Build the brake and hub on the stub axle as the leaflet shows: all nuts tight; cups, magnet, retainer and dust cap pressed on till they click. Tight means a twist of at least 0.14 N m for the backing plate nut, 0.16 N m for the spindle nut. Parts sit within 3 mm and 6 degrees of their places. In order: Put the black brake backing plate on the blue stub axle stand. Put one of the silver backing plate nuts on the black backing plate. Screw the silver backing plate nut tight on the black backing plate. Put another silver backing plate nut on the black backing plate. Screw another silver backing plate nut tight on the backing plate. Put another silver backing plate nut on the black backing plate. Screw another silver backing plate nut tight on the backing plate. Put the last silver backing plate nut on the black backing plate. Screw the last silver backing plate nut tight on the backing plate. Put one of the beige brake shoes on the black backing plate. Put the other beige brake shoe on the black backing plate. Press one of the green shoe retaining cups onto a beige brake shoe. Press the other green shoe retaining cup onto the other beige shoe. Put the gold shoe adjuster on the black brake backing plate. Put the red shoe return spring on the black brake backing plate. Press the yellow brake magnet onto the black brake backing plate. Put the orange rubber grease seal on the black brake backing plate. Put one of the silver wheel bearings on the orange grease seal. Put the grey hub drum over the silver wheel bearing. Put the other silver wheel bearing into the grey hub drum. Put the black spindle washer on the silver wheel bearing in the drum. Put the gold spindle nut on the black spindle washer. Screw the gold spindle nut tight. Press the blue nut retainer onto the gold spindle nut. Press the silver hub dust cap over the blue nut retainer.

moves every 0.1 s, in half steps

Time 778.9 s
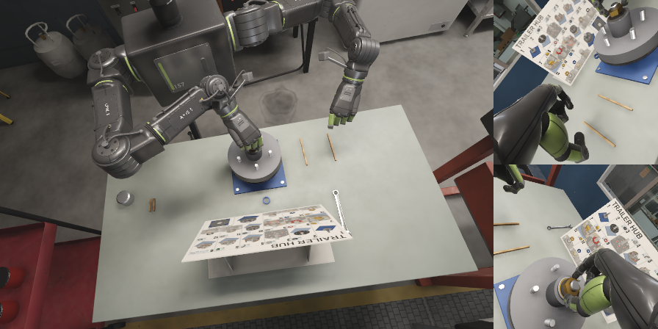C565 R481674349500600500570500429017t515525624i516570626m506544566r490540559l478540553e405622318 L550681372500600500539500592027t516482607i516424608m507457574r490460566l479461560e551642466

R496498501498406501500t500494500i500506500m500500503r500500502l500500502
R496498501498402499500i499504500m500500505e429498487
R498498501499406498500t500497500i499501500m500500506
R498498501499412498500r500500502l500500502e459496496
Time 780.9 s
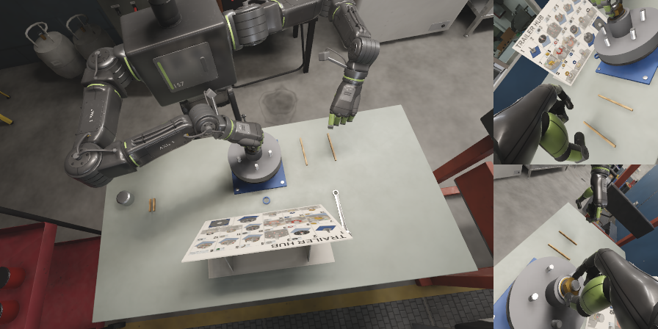C565 R481675349500600500600500506014t515527624i516568626m507544569r491540561l479540555e387625314 L550681372500600500539500592027t516482607i516424608m507457574r490460566l479461560e551641467

R498496501500584500500t501509498i502486496m500500497r500500497l500500498
R498496501500592500500t501508498m500500497r500500497l500500498
R497496503502600501500t500509498i501485496m500500497l500500498e575484514
R498498501502606501500t500513497i501483495m500500497r499501498l500501498
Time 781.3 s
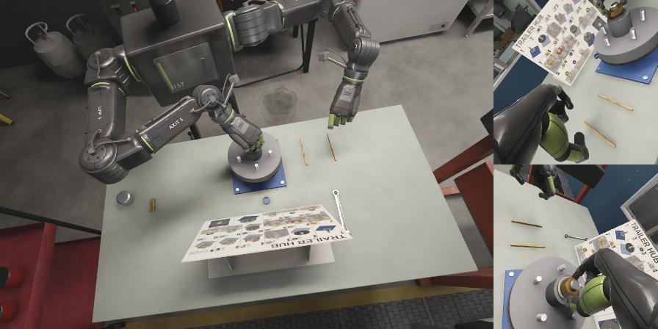C565 R481675349500600500580500440014t516526624i515568626m507544566r491540558l479540553e397623315 L550682372500600500539500592027t516482607i516424608m507457574r490460566l479461560e551642467

R498496501502588501500t500507499i501490498m500500499r500501500l500500499
R495496503500544500500t500501500i501499500m500500502r500500501l500500501
Rt500498500i501503500m500500502
Rt501496500i501504500
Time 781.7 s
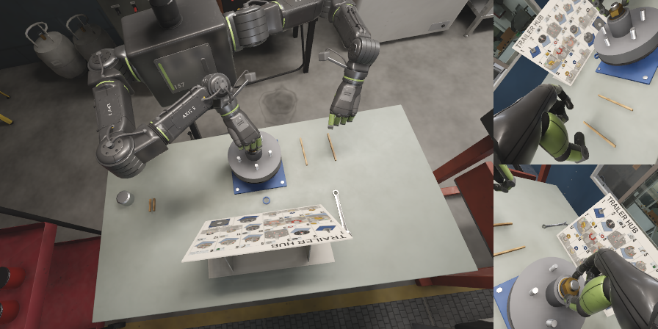C565 R481674349501600500559499419017t515524624i516570626m507544566r491540559l479540553e407622318 L550681372500600500539500592027t516482607i516424608m507457574r490460566l479461560e551642466

R498498501t500495500i500505500m500500502r500500502l500500502
Ri500504500m500500505
Ri499502500m500500506r500500502
R498498501500480500500r500500502l500500502
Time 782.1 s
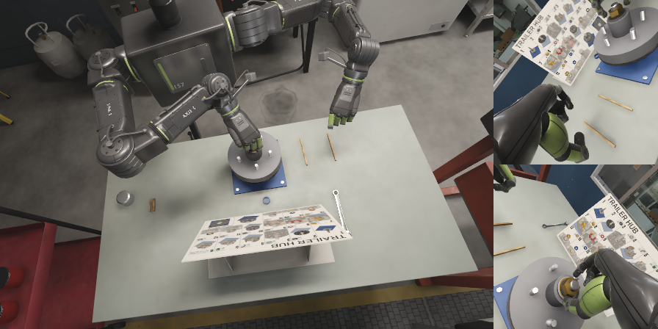C565 R481674349500600500561500421023t515520624i516574626m507543572r491540561l478540555e408622319 L550681372500600500539500592027t516482607i516424608m507457574r490460566l479461560e551642466

R498498501500440500500m500500503
R496498501498412499500r500500502l500500502e423506479
R494498500496402499500r500500502l500500502
R496498501499402498500e436490491
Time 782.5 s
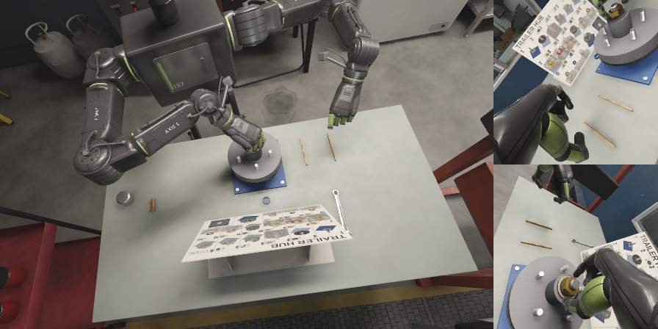C565 R481675349499600500596501472024t515520624i515574626m507543574r491540564l478540558e394623315 L549681372500600500539500592027t516482607i516424608m507457574r490460566l479461560e551642466

R498498501499412498500r499500502l500500502
R499494502499420498500r499500502l501499502
R499496502499422498500
R498498499501422498500
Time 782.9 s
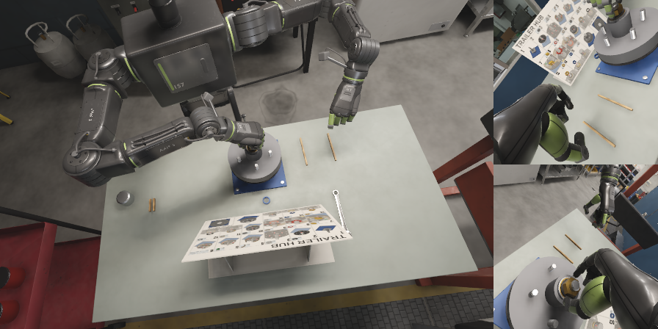C565 R481674350500600500595501532024t515520624i515574626m507543574r490540566l479539560e388623314 L550681372500600500539500592027t516482607i516424608m507457574r490460566l479461560e551642467

R497498497500422500500e520562502
R496500499498416499500 Le499498502
R498502501498404499500
R497502503498412499500t500505500i500494500
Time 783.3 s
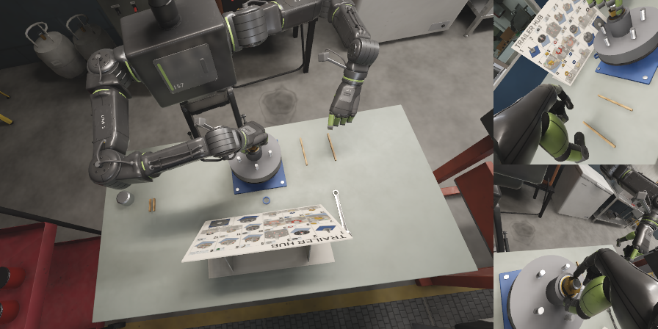C565 R481675349500600500555500583023t515520624i515574626m507543574r490540566l479539560e395635315 L550681372500600500539500592027t516482607i516424608m507457574r490460566l479461560e551642467

R498494506498448499500
R497498503498498499500i500493500
R496498499500552500500i500498499
R496496499500588500500t501512497i502487496m500500499r500501499l500500499e443468487
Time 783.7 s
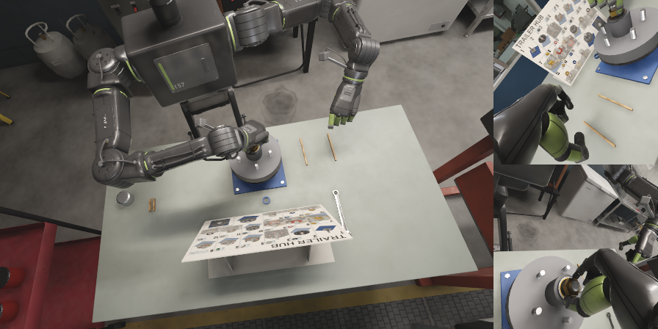C565 R481674350499600500565501576017t515524624i515570626m507543574r490540566l479539560e396635316 L550681372500600500539500592027t516482607i516424608m507457574r490460566l479461560e551642467

R496496499501592498500t502525493i503474491m500500497r500500497l500500497e447442488
R498496501502584499500t503533487i505464485l501500497 Le500498500
R498494501502580499500m500500497r500500497e480456498
R498494501501578498500t503529489i506467487m500500497r500500497l501501497e494488500 Le500496500
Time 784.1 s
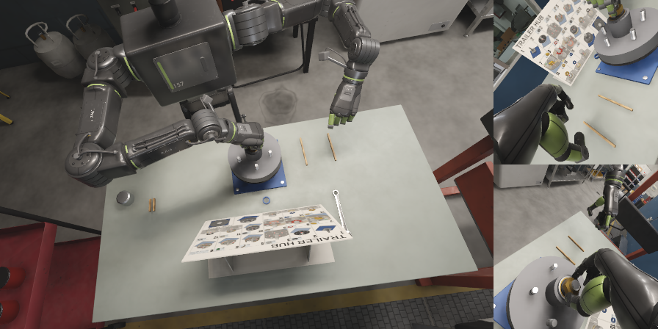C565 R481675349499600500597501524013t514527624i517568625m507543570r490540562l479539557e388625314 L550681372500600500539500592027t516482607i516424608m507457574r490460566l479461560e551641467

R498494501501578498500t503527490i503470488m500500497
R498494501501582498500t503523492i503473490m500500497r500500497l500500498
R498496501502590501500t502518495i501478493m500500497r500501497l500500498
R499496504502598501500t505515496i497481494m500500497l500500498
